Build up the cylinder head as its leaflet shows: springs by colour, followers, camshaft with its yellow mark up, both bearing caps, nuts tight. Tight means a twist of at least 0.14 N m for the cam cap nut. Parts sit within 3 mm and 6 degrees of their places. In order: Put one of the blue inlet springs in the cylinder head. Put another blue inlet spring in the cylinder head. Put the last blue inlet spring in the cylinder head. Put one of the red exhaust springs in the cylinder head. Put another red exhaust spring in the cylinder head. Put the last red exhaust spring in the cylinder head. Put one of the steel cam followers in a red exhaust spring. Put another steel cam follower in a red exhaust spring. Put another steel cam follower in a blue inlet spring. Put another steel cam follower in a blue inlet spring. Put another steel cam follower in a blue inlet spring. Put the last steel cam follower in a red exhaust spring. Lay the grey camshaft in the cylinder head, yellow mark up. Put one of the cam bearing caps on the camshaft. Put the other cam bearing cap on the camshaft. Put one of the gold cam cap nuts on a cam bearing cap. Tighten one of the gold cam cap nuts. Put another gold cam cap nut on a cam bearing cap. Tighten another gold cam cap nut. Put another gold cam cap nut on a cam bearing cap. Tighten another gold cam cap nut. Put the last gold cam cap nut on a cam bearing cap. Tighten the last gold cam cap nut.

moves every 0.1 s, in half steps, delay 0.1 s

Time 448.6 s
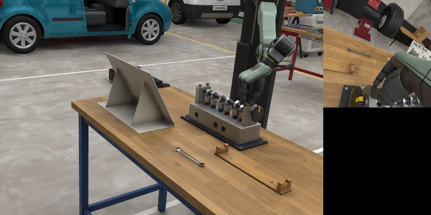C521 R597626618500600499401500490000t519544648i522570650m508555576r487552567e636594707

R501502496501550498500
R501502498501544498500
R501502498502538501500
R501502498502532501500
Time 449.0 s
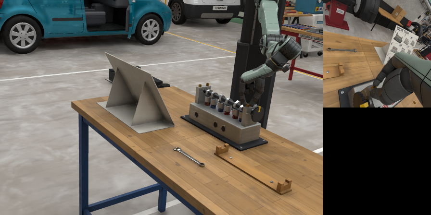C521 R597626617500600499403500526000t519544649i522570650m508555576r487552567e637580698

R501502498501524498500
R501502498501514498500
hold
hold
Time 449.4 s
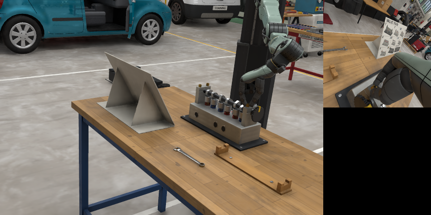C521 R598626617499600500410499543000t519545649i522571650m508555576r487552567e636567693

hold
Rt503511497i501490497
Rt500502500i500498500
Rt500499500i500501500
hold
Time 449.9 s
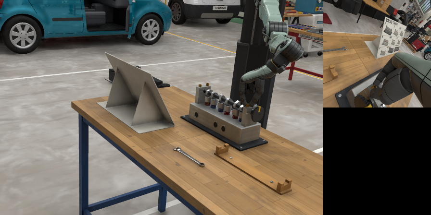C521 R598626617499600500410500544000t519544649i521572650m508555576r487552567e636566693

Rt500499499i500500499
Rt501499500i500500499
Rt501496500i500503500
Rt500493500i499505500m500501504r500498505
Ri499505500m500498508r500499506
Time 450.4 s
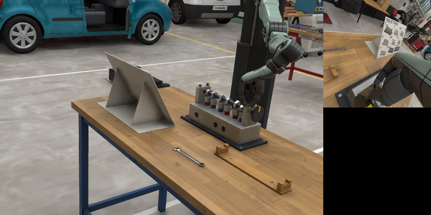C521 R598626617500600500410500544004t519542649i521574650m508555576r487552567e636566693

Rt500497500i499502500m500496507r500499506
R500500500500496500500i500499500m500499507r500499506
R500500500500486500500i500498500r500498505
R500500500500474500500m499501504r500498504
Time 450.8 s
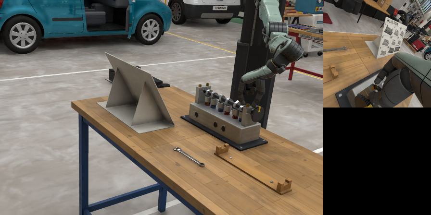C521 R598627617500600500409500542010t519536649i520578650m508552584r487550575e636567693

R499500502500464500500
R499500502498458499500m500500502
R497502501498452499500r500500501
R497502501499446502500m500500501
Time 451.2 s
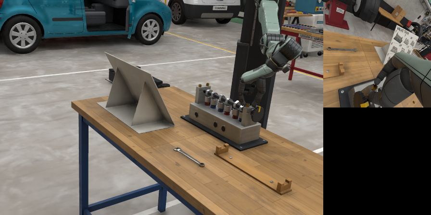C521 R598626617500600500402500518009t519536649i521577650m508552588r487548579e637583700

R500502500499442502500
R500500500500438500500
R498500499500434500500
R497500501500434500500
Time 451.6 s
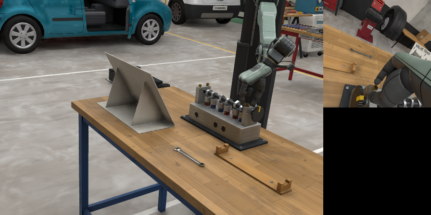C521 R597626617500600500403500474009t519536649i521577650m508552589r487548580e636597709

R497502501498434499500
R500502500498434499500
R500500500501434498500
R498500499501434498500
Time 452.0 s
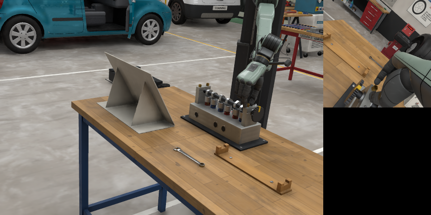C521 R597627617499600500428499430009t519536649i521577650m508552589r487548580e631605718

R498502499499434497500
R498500499499434497500
R499500497499434497500
R501500498501434498500
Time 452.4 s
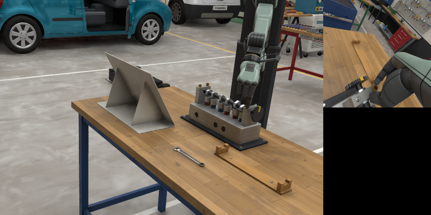C521 R597627617500600500471500404009t519536649i521577650m508552589r487548580e625607721

R501500498501434498500
R499500497499434497500
R498500499501434498500
R498500499501434498500
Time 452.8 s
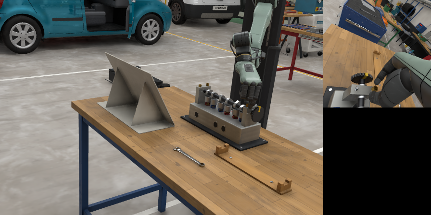C521 R597627616499600500521500402009t519536649i521577650m508552589r487548580e617602719

R501500498501434496500
R500500500501438496500
R502500501501442498500
R500500500500450500500
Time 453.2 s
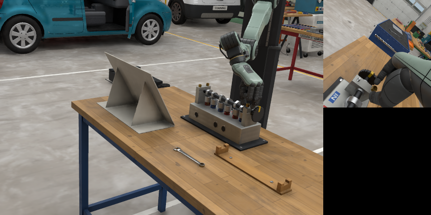C521 R597627616500600500565500424009t519536649i521577650m508552589r487548580e609589711

R500498500500458500500
R500498500500464500500
R500498500500470500500
R502500501500482500500
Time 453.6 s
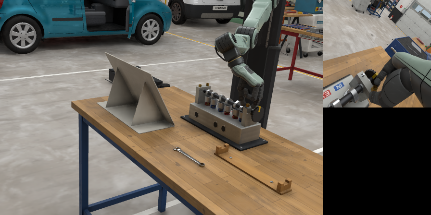C521 R597627615500600500587500451009t519536649i521577650m508552589r487548580e605573704

hold
hold
R497498501
R497498503t500504500i500497500
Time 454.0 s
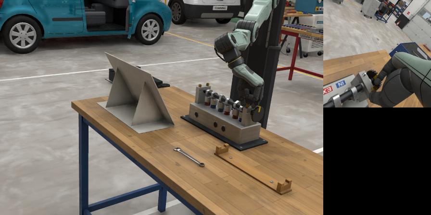C521 R597627615500600500591500458009t519536649i521577650m508552589r487548580e604568702

Rt500505500i500496500
Rt500505500
Rt500504500i500496500
Rt500504500i500496500
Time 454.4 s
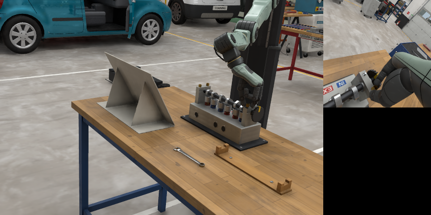C521 R597627616500600500591500458003t519540649i521573650m508552589r487548580e604568702

Rt500499500i500496500
Rt500501500i500499500
R500500500500508500500t501510497i501492497m500500499r500500499
R500500500500518500500t502519494i503485494m500500496r500500496
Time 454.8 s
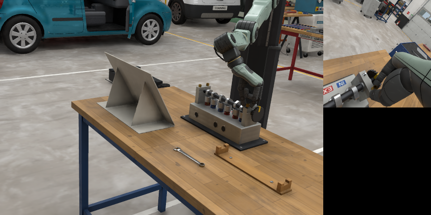C521 R597627616500600500591500458002t519541649i521571650m508552589r487548580e604568702

R500500500500530500500t503524491i504479492
R500498500501540498500m500500496r500500496
R500498500500548500500m500500496r500500497
R500498500500552500500m500500496r500500497
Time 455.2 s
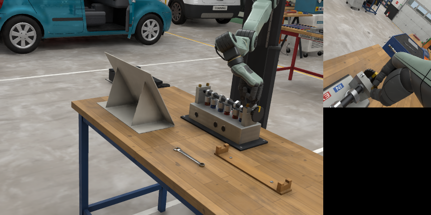C521 R597627616500600500579500439000t518543648i523569650m508553585r487548576e606581707

R500498500500552500500m500500496r500501497
R500498500500552500500
R501498498500554500500t505522492m500500496r500501497
R501498498499554502500
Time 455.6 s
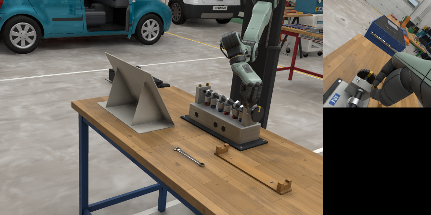C521 R596627616501600500549500413000t518543648i523569650m508553580r487549572e611595715

R502498501499552502500m500501497r500501497
R502498501500552500500
R503498499500554500500
R503498499499554502500r500502499
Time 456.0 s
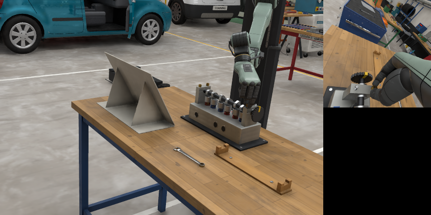C521 R596627616501600500511500401000t519543648i523569650m508554576r487550568e618603720

R503498499501552503500
R501498498502552501500
R501498498502554501500
R501498498499554502500t506523492i502481492
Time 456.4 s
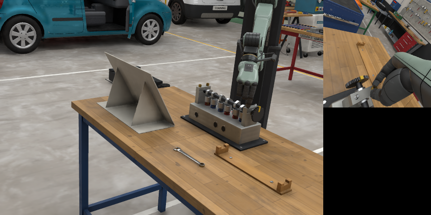C521 R596627617501600500470500405000t518543648i523569650m508554576r487552567e624607721

R501498498499552502500
R501498498502552501500
R501498498502554501500
R501498498502554501500
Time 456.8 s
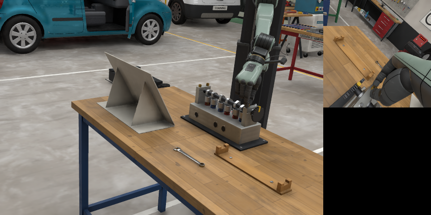C521 R596627617501600499434500424000t519543649i522568650m508554576r487552567e630606719

R501498498502552501500
R501498498501552503500
R501498498501554503500
R501498498502554501500
